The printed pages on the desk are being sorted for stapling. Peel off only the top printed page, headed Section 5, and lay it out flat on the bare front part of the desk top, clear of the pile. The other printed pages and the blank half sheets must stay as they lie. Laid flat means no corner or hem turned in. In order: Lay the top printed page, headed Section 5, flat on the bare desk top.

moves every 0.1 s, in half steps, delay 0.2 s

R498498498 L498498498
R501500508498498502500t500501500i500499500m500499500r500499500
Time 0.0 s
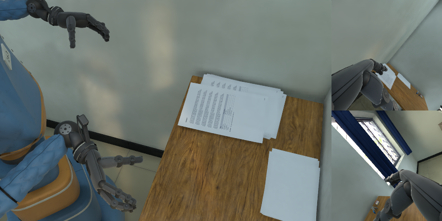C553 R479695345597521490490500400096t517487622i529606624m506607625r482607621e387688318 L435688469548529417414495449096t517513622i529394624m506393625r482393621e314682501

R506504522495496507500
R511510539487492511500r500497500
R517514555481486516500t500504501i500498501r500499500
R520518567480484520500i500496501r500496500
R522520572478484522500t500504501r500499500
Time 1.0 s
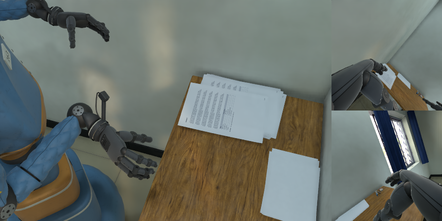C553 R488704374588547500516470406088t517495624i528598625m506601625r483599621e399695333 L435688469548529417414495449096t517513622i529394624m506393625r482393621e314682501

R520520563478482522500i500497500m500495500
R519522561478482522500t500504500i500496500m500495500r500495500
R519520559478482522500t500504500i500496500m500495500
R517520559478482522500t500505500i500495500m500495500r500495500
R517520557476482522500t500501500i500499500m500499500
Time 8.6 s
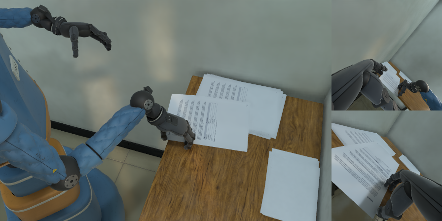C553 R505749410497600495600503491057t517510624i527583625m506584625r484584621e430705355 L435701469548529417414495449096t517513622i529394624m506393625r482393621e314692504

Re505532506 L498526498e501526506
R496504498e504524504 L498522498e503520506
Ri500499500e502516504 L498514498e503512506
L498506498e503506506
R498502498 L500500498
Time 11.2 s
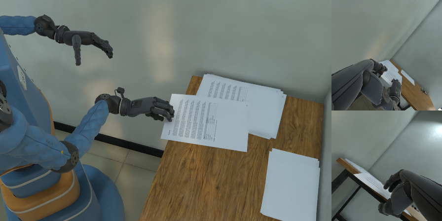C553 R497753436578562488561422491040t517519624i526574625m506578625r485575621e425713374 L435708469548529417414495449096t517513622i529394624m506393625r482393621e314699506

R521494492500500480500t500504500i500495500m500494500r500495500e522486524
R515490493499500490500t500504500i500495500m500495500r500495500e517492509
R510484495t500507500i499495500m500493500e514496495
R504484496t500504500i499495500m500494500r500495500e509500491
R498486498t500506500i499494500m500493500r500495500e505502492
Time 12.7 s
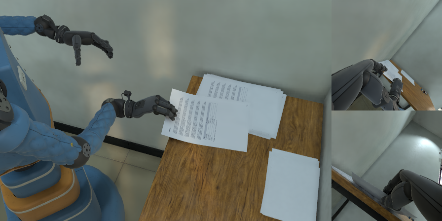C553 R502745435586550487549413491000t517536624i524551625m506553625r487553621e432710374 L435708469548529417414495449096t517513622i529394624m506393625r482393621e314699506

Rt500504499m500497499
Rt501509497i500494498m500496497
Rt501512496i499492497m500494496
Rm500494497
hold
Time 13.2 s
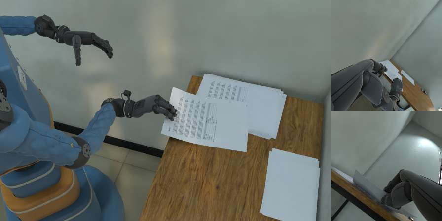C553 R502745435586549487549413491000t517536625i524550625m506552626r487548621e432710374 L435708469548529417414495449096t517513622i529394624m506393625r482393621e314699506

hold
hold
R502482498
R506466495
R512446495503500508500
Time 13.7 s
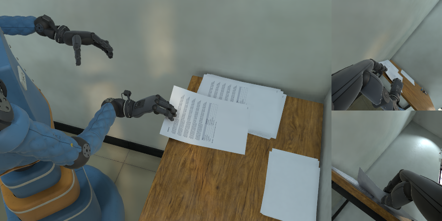C553 R502744435586549487549413491000t517536625i524550625m506552626r487548621e432711374 L435708469548529417414495449096t517513622i529394624m506393625r482393621e314699506

R516426495503500516500e523500464
R525408492504500522500e531494465
R537398491504500526500e534488475
R545396490506500528500e537484489
R551400487506500528500e540480500
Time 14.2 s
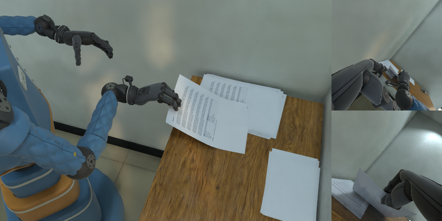C553 R508724434577563489562422488000t517536625i524550625m506552626r487548621e439710365 L435708469548529417414495449096t517513622i529394624m506393625r482393621e314699506

R557402487504500526500e545474512
R561406487504500522500e550468518
R565410484503500512500e550464516
R567414484e549462514
R569418482e549460510
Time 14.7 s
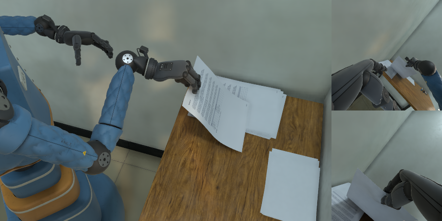C553 R524699431562578492577438486000t516536625i524550625m506552626r487548621e451702367 L435708469548529417414495449096t517513622i529394624m506393625r482393621e314699506

R570424474e547458504
R562436450500502500500e539468483
R552452425e528482457
R536470406500502498500e517494438
R523484396500504498500e503502425
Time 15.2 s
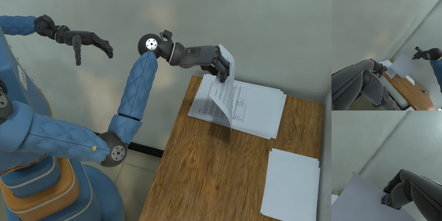C553 R542681420561579491577438485000t516536625i524550625m506552626r487548621e462693364 L435709469548529417414495449096t517513622i529394624m506393625r482393621e314699506

R515492392502506498500e497504420
R511496393e491504418
R509500393500504500500
R506502391498506500500
R502504391500506500500
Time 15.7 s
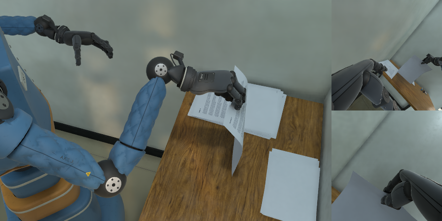C553 R547679391562578489576437482000t516536625i524550625m506552626r487548621e461694342 L435708469548529417414495449096t517513622i529394624m506393625r482393621e314699506

R498506392500506500500
R491510394500506498500
R479518403500506498500
R452530436500506500500
R425540472
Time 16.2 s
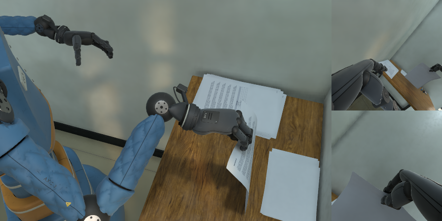C553 R545683363562577486574437478000t516536625i524550625m506552626r487548621e451693319 L435708469548529417414495449096t517513622i529394624m506393625r482393621e314699506

R408542504
R402538523498502500500
R402538531
R402540531
R404546531
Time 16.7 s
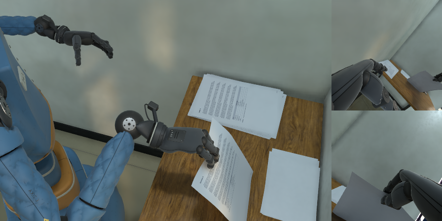C553 R522694363562577485574437477000t516536625i524550625m506552626r487548621e435699312 L435708469548529417414495449096t517513622i529394624m506393625r482393621e314699506

R408552530500500498500
R414562528497500490500
R422574525495500484500
R435586520494500478500
R449596515494500472500
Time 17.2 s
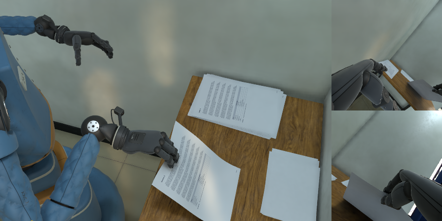C553 R498710370567573483570431479000t516536625i524550625m506552626r487548621e417705312 L435708469548529417414495449096t517513622i529394624m506393625r482393621e314699506

R469604509491500471500
R486604505492500473500e489516529
R508592497492500477500e509516531
R521574492494500482500e517514531
R517542492497500490500
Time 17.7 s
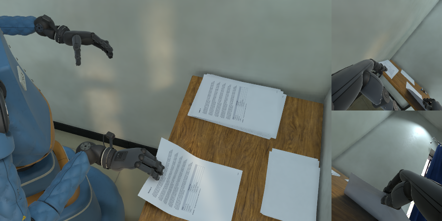C553 R493736372583552478550415485000t516536625i524550625m506552626r487548621e410709318 L435708469548529417414495449096t517513622i529394624m506393625r482393621e314699506

hold
hold
R498498498
hold
hold
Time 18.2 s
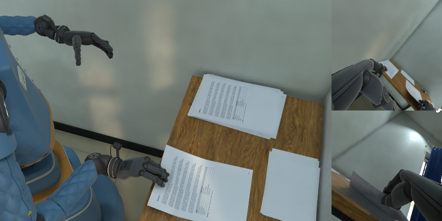C553 R495742371585548477546412486000t516536625i524550625m506552626r487548621e411710321 L435708469548529417414495449096t517513622i529394624m506393625r482393621e314699506

hold
R506502497500504500500
R514506495500506500500
R516506497500506500500
R512504497500506500500
hold
R500498498
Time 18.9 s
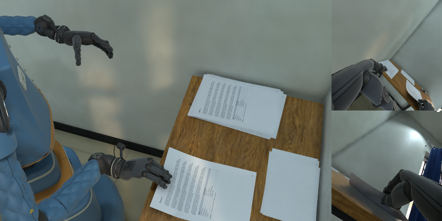C553 R498743371584548474545412484000t516536625i524550625m506552626r487548621e413711324 L435708469548529417414495449096t517513622i529394624m506393625r482393621e314699506

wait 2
Rt501511497i500495498m500496498r500501500
Rt501505498i500501500m500501498r499506500
Rt500499499i501509501m500506499r499510500
Rt500497499i501510500m500508498r499508499
Ri501510499m500508499r499508500
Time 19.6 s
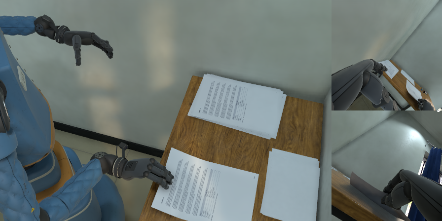C553 R498743370583548473545412484000t517537624i524552625m506554625r487553621e413711324 L435708469548529417414495449096t517513622i529394624m506393625r482393621e314699506

Ri500505499m500504500
Ri500501500
hold
R492498501t500497500i500502500m500503500r500503500
R480498506
R463496511502500502500t500494500i501505500m500505500r500505500
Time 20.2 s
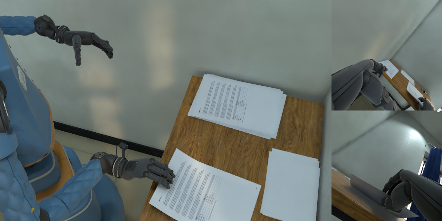C553 R498743370583548473545412484010t516534623i525560625m506561625r486561621e412711324 L435708469548529417414495449096t517513622i529394624m506393625r482393621e314699506

R449490515503500506500i500505500m500504500r500504500
R445480515503500512500t500495500i500505500m500504500r500505500
R451466514506500520500t500495500i500505500m500504500r500505500
R461448509508500525500t500495500i500504500m500504500r500505500e476490478
R472432506508500527500t500495500i500505500m500505500r500505500e486490477
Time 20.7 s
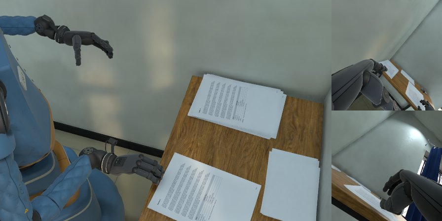C553 R487741374580554474551416482023t516527623i525567624m506567625r486567621e404711322 L435708469548529417414495449096t517513622i529394624m506393625r482393621e314699506

R482422504508500527500t500496500m500504500r500504500
R490418503508500527500t501494500i501506500m500506500r500505500
R496422500508500523500i500504500m500504500
R500434498506500518500t500494500i501506500m500506500r499506500
R500456498503500510500t500496500
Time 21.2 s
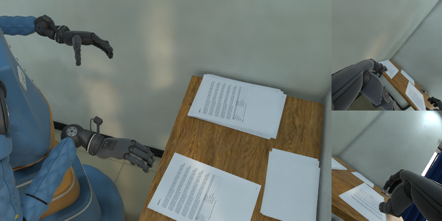C553 R481722376563575480571434476038t517520623i526574624m506574625r485574621e402710319 L435708469548529417414495449096t517513622i529394624m506393625r482393621e314699506

hold
R498494498
hold
hold
hold
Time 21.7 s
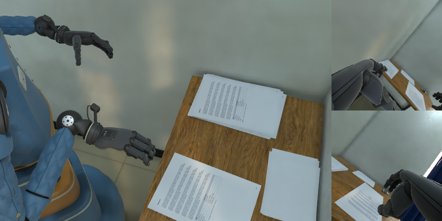C553 R481715376558580481575439474047t517515623i526579624m506579625r485579621e403710321 L435708469548529417414495449096t517513622i529394624m506393625r482393621e314699506

hold
hold
hold
hold
hold
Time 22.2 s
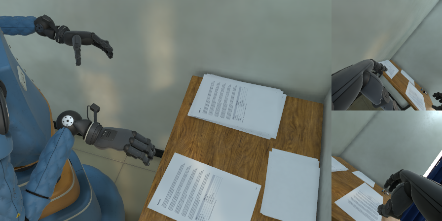C553 R481715376558579481575439474047t517515623i526579624m506579625r485579621e403710320 L435708469548529417414495449096t517513622i529394624m506393625r482393621e314699506

hold
hold
hold
hold
hold
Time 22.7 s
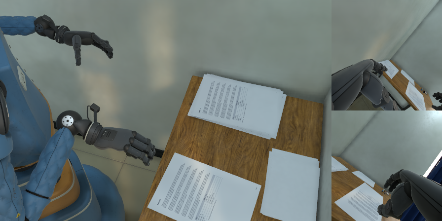C553 R481715376558579481575439474047t517515623i526579624m506579625r485579621e403710320 L435708469548529417414495449096t517513622i529394624m506393625r482393621e314699506

done
